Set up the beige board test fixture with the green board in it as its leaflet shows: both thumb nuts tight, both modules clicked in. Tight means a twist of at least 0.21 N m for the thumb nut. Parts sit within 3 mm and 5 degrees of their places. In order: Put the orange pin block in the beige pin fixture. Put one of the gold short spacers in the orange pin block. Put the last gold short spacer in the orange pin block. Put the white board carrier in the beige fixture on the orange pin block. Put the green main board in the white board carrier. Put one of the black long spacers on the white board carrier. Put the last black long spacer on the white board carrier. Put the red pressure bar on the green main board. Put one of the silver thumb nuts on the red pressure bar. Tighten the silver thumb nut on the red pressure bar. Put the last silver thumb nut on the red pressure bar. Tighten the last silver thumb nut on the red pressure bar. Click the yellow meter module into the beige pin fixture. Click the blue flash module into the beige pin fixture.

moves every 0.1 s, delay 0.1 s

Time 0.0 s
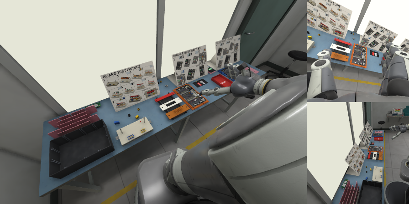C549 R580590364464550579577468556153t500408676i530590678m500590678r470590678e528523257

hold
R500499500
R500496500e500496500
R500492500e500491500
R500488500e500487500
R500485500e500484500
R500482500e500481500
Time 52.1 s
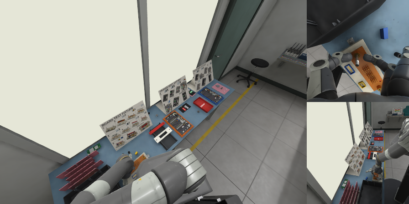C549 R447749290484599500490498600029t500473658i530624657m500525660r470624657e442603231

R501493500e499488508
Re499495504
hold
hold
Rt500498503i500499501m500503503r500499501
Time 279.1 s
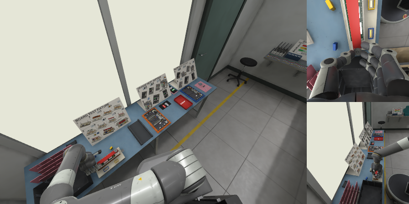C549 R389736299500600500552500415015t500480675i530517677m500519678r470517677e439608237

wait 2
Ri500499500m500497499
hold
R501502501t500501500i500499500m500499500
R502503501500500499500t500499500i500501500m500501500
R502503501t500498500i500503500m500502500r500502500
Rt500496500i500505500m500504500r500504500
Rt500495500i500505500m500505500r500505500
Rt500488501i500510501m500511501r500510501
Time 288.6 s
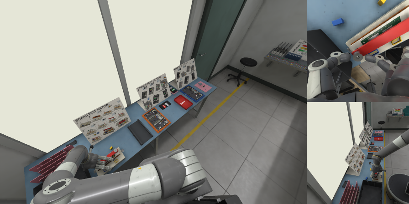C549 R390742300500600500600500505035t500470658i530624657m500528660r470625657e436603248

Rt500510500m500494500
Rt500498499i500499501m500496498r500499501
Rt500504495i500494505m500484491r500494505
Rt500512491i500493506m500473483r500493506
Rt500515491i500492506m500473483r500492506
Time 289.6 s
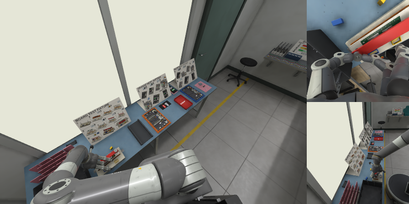C549 R390743300500600500600500504019t500477657i530609669m500519659r470609669e436603248

Ri500492505r500492505
Ri500492504r500492504
R500499500500502500500
R500499500500510500500i500495502r500496502
R500500500500518500500i500496502r500496501
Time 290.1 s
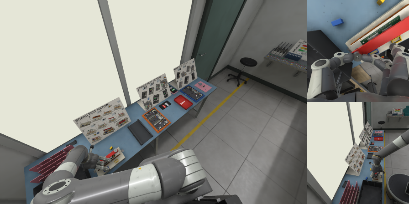C549 R390742300500600500600500501019t500477657i530598675m500519659r470598675e436603248

R500500500500522500500
R500499500500521500500
R500499500500512500500
hold
R500499500500501500500
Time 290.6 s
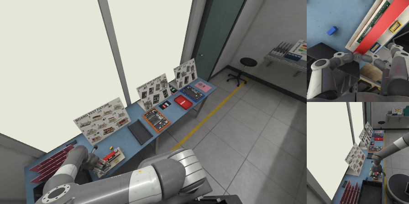C549 R390742300500600500596500470019t500477657i530594677m500519659r470594676e437605245

hold
hold
R500500500500510500500
R500499500500520500500e501508492
R500499500500523500500
R500500500500521500500
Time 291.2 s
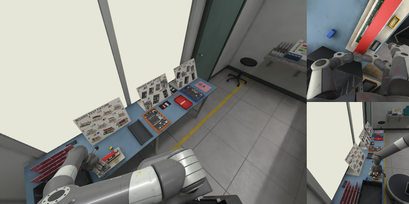C549 R390742300500600500590500456019t500477657i530594677m500519659r470594676e437607243

R500500500500513501500
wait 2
Rt500513494m500477488
Rt500504498m500491497
Rt500499500m500500501
Rt500498500m500501500
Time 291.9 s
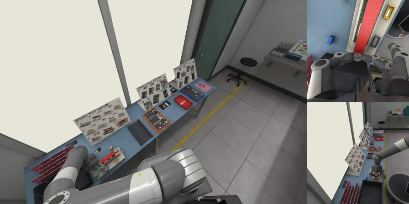C549 R390742300499600500580501440020t500477657i530594677m500519660r470594676e437608241

Rt500497499m500502499
Rt500496500m500503499
Rt500491502i500515492m500509500r500513493
Rt500494501i500517491m500510500r500522488
Ri500517490m500506500
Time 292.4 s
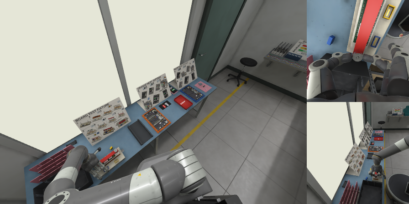C549 R390742300499600500580501439031t500471657i530598675m500525660r470597675e437608241

Rt500499500i500516489r500513492
Ri500513490m500499500r500511492
R500499500500496499500i500509492
R500499499500489499500r500505496
R500499499500475500500i500505496r500502498
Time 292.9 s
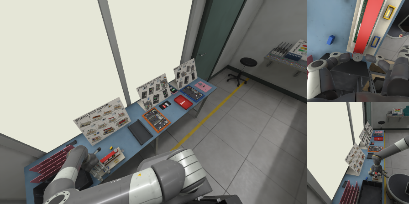C549 R390742300500600500581500441040t500467658i530621660m500530660r470622659e437608242

R500500500500466500500i500503497
R500499501500477500500r500501499
R500500500500492500500i500505496r500503497
Ri500503497
Rt500505500i500505495m500496501r500503498
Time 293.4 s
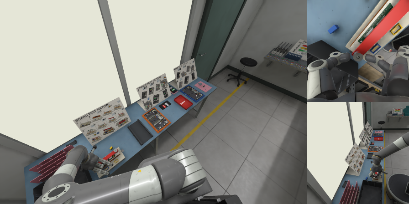C549 R390742300500600500597500477040t500467658i530619662m500530660r470622659e436605245

Rt500513500m500488501
Rm500488500
Rt500510500m500494500
Rt500498498i500505496m500495496r500500501
Rt500504495i500502498m500483490r500494505
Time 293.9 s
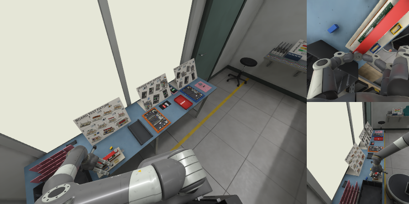C549 R390742299500600500597500477021t500477659i530619662m500522661r470624657e436605245

Rt500513491i500498502m500472483r500493506
Ri500493505m500475485r500490508
Rt500516491i500493505m500474484r500494504
Ri500493505r500496503
Ri500492505r500499501
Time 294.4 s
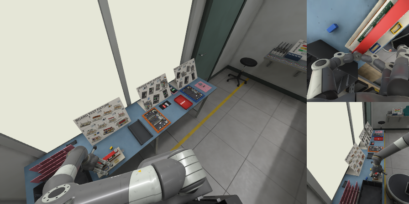C549 R390743299500600500597500477017t500478657i530613666m500518659r470610669e437605245

Rt500515492i500492505m500474485r500501499
hold
Rt500514492i500494503m500475485
Rt500513492i500495503r500496502
R500498503500502500500i500495502m500476486r500495503
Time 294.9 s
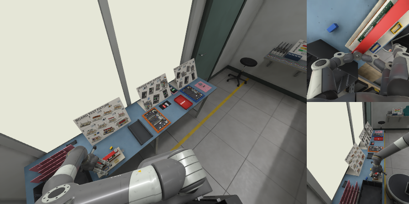C549 R390743299500600500597500477019t500477657i530603672m500519660r470608670e437605245

R500498503500510500500i500496502r500494503e500505496
R500499503500518500500i500497501m500477486r500495503
R500499503500522500500i500496501r500496502
R501499503500522500500t500513493r500496502
R501499504500514501500
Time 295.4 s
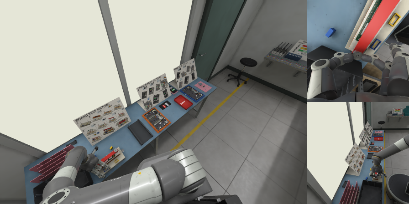C549 R390743299501600500590499456019t500477657i530596675m500518659r470601674e437608243

R502499504
Rt500514492m500476486r500498501
hold
hold
R502499504500511500500
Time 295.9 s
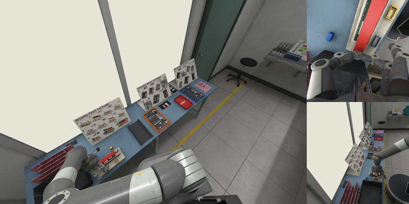C549 R389742299500600500584500446019t500477657i530594676m500518659r470597676e437608242

R502499504500521500500
R503499504500524500500
R503499504500523500500
R503499504501514500500
hold
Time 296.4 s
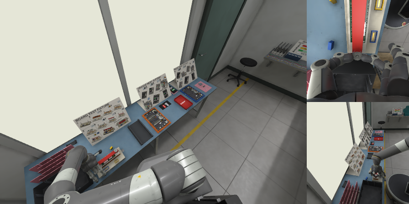C549 R390742299501600500562499421019t500476657i530594676m500519659r470597676e438611240

R502499502500502500500
hold
hold
R501499500500500500500
hold
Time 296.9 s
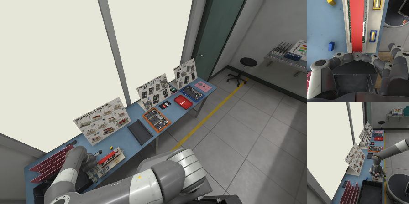C549 R389742299501600500560499420019t500476657i530594676m500518659r470597676e438611239

hold
hold
R501500500500500500500
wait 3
Rt500511495m500482491r500499500
Rt500503499m500494498r500499500
Rt500499500m500501500r500501500
Rt500498500m500502500r500501500
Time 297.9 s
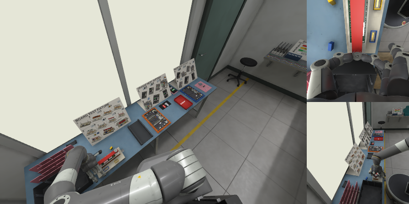C549 R389742299501600500561499421021t500475657i530594676m500519660r470596676e438611240

R500500500t500497500m500503500
Rt500496500i500502499m500504500r500501499
Rt500491501i500514493m500510500r500514492
Rt500494500i500517491m500508500r500517490
Rt500498500i500520488r500516490
Ri500517488r500512491
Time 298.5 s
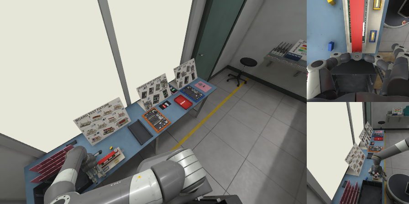C549 R389742299501600500561499421038t500467658i530606670m500528660r470609670e438611239

Rr500510492
Ri500507494r500508493
hold
R501499501500496501500
R502499502500489501500r500504497
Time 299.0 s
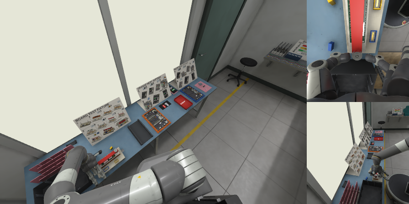C549 R389742299501600500561499421039t500468657i530624658m500530660r470622659e438611239

R501499502500477500500
R500500501500466500500r500502498
R500500501500461500500
R501499500500465500500
R500499500500480500500
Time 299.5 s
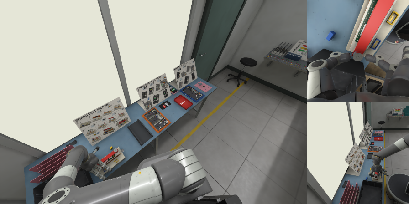C549 R390742300501600500592499460039t500468658i530624657m500530660r470625657e437606244

hold
hold
Rt500505500m500495500
Rt500512500m500488500
Rm500488500
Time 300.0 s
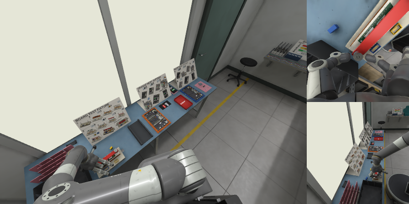C549 R390742300501600500597499477037t500469658i530624657m500529660r470624657e436605246

Rt500509500m500495500
Rt500499498i500499501m500494496r500499501
Rt500505495i500495505m500482489r500494505
Rt500508494i500493506m500478487r500493506
Rt500509494i500492506m500479488r500492506
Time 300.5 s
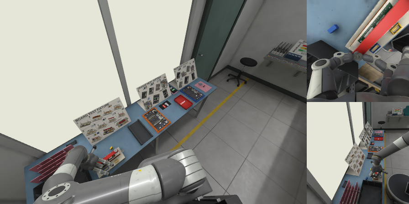C549 R390742299501600500597499476022t500476657i530623658m500521660r470623659e436605246

Rt500511494i500492506m500478487r500492506
Rt500512493i500492506m500475485r500492506
Rt500513493i500492505m500474484r500492505
Rt500517492i500492505m500471483r500492505
Ri500492505r500492505
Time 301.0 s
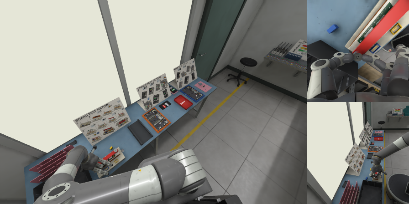C549 R390743299501600500597499477020t500477656i530610668m500520659r470610668e436605246

Ri500492505m500471483r500492505
Ri500492504r500492504
R500499500500502500500
R500499500500511500500e501504495
R500499500500519500500i500496501m500470482r500496501
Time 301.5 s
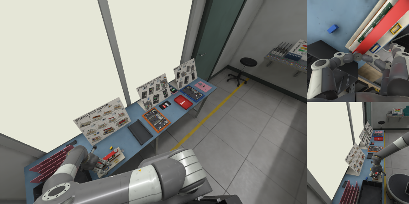C549 R390742299501600500597499476020t500478656i530598675m500520659r470598675e436605246

R500499500500522500500
R501499502500521500500
R501500503500512500500m500473483
R502500504500504500500t500515492m500474485
hold
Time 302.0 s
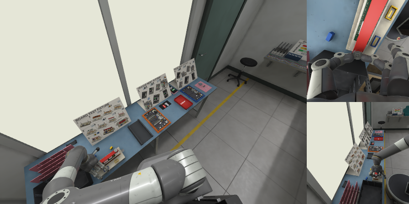C549 R389742299501600500584499446017t500478657i530594676m500518659r470594676e437607243

R503497504m500476486
Rt500514492
Rt500514492m500477486
R503498505500503500500t500512493m500479487
R502500504500511500500m500480488
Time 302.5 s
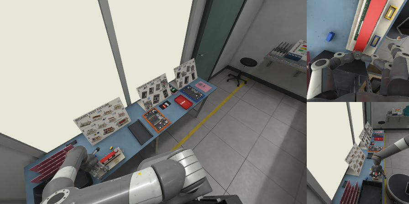C549 R389742299500600500584499445017t500477657i530594676m500518659r470594676e437607243

R502500504501520500500t500512494
R503500504501523500500m500480489e501509492
R504500505500521500500e501508494
R504500504500513500500
Rt500513493m500479488
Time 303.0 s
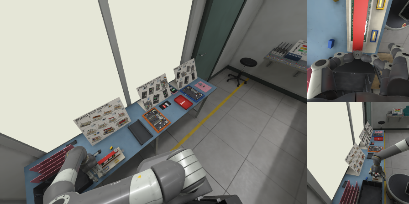C549 R389742299500600500563500422018t500477657i530594676m500518660r470594676e438611240

hold
Rt500512493m500481489
hold
Rt500511494m500482490
R501499500500500500500
hold
Rt500514493m500481490
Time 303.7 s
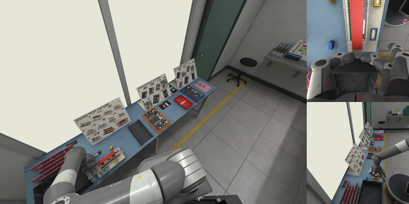C549 R388742298500600500560500420015t500478657i530594676m500516659r470594676e438611239

hold
R501500500
R501500500
Rt500514493m500482490
hold
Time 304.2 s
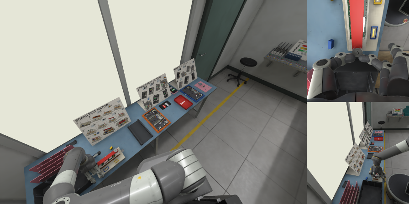C549 R387742297500600500560500420007t500481656i530594676m500512659r470594676e438612239

Rt500512495m500485492
Rt500505498m500493497
Rt500498500m500501500
Rt500497500m500502500
Rt500496499m500503499
Rt500496499m500503499
Rt500489501i500512495m500513500r500512495
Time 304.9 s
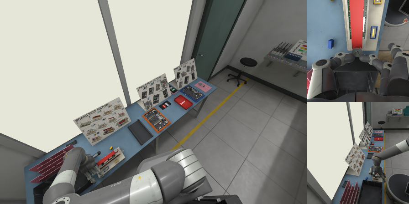C549 R387742297500600500560500420013t500479657i530594676m500514659r470594676e438612239

Rt500484502i500520489m500515501r500520489
Rt500485502
Rt500495501i500516489r500516489
Rt500502500i500512492r500511492
Ri500509493r500509493
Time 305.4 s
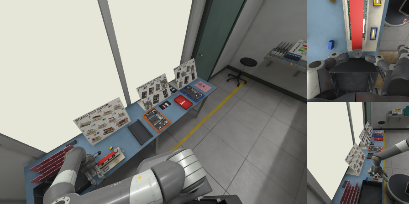C549 R388742298500600500560500420042t500464658i530617663m500529660r470617663e438611239

Ri500504496r500505495
Ri500503497r500504497
Ri500503497
R505500504500497500500i500503497
R512501510500492500500i500503497
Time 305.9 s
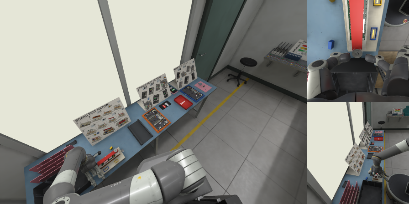C549 R388742298500600500561500420039t500468658i530620661m500530660r470625656e438611239

R510501510500481500500i500503497
R504500504500469500500i500503497
R500500500500463500500i500506495
R500500500500462500500i500507494
R500499501500474500500i500507493e498494509
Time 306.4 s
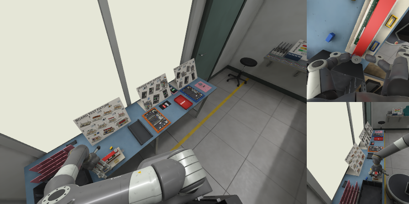C549 R391743301500600500592500461039t500468658i530620661m500530660r470625657e437606244

R501499500499490500500i500503497
Ri500502498
Rt500502500i500503497m500499501
Rt500511500i500503497m500490501
Rt500512500m500488500
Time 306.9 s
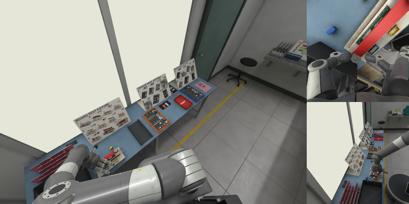C549 R391743301500600499597500476038t500469658i530622660m500529660r470625657e436604247

Rt500501499m500495499
Rt500504497i500502498m500492495r500498502
Rt500510493i500499501m500485490r500495505
Rt500518491i500495504m500476485r500491507
Rt500517491i500493505r500492507
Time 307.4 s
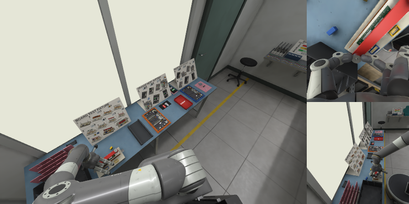C549 R391743301500600499597500476020t500474657i530619662m500518657r470621660e436604247

Rt500520490i500492506m500475486r500492506
Ri500492505r500492506
Ri500492505r500492505
Ri500493504m500474485r500492505
R502501499i500492504m500474484r500493504
